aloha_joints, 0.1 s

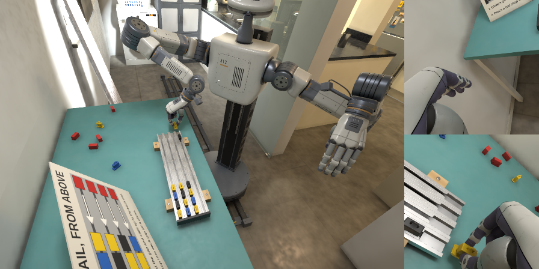R joints 113 24 -125 141 -112 92 -23, 373 -146 51, 0 0 -100, 75 -66 0, 0, tips 15 36 124, 16 58 125, 7 45 62, -10 43 56, -22 42 51. L joints -9 75 48 119 81 -95 18, 407 464 240, 0 0 -100, -100 0 0, 96, tips 15 12 123, 21 -106 124, 4 -106 125, -13 -107 122, -28 -104 102. Torso joints 654. Base. Camera 973 347 663, -66 -37 -66, -54 84 7
[-0.164, 1.302, 0.834, 2.084, 1.412, -1.666, 0.309, 1.00, 0.015, 0.012, 0.123, 0.021, -0.106, 0.124, 0.004, -0.106, 0.125, -0.013, -0.107, 0.122, -0.028, -0.104, 0.102, 1.966, 0.421, -2.179, 2.457, -1.951, 1.608, -0.394, 0.00, 0.015, 0.036, 0.124, 0.016, 0.058, 0.125, 0.007, 0.045, 0.062, -0.010, 0.043, 0.056, -0.022, 0.042, 0.051, 0.654, 0.000, 0.000, 0.000]

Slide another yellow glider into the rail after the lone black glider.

[-0.164, 1.302, 0.834, 2.084, 1.412, -1.666, 0.308, 1.00, 0.015, 0.012, 0.123, 0.021, -0.106, 0.124, 0.004, -0.106, 0.125, -0.013, -0.107, 0.122, -0.028, -0.104, 0.102, 1.952, 0.416, -2.188, 2.452, -1.964, 1.605, -0.387, 0.00, 0.016, 0.047, 0.120, 0.018, 0.047, 0.121, 0.007, 0.045, 0.062, -0.011, 0.042, 0.056, -0.021, 0.041, 0.051, 0.654, 0.000, 0.000, 0.000]
